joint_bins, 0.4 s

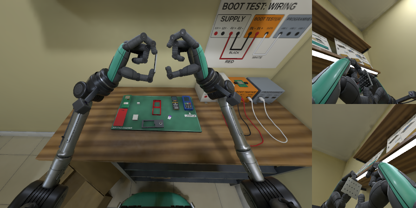R joints 28 19 -11 113 134 -46 -53, 454 -24 338, -1 100 1, 27 -1 96, 28, tips 16 17 107, 16 77 108, 6 43 74, -10 40 66, -21 39 60. L joints 26 20 -14 122 122 -40 -49, 430 -4 336, 9 -99 -11, -21 9 -97, 21, tips 17 -21 107, 17 -71 108, 6 -44 69, -10 -41 61, -22 -40 55. Torso joints 205. Base. Head 0 36. Camera 162 0 454, 70 0 -72, 0 -100 0

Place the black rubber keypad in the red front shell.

129 127 126 128 127 129 128 76 128 128 128 128 128 128 128 128 128 128 128 128 128 128 128 125 119 122 130 130 138 121 47 128 128 128 128 128 128 128 128 128 128 128 128 128 128 128 128 128 128 128 128 128
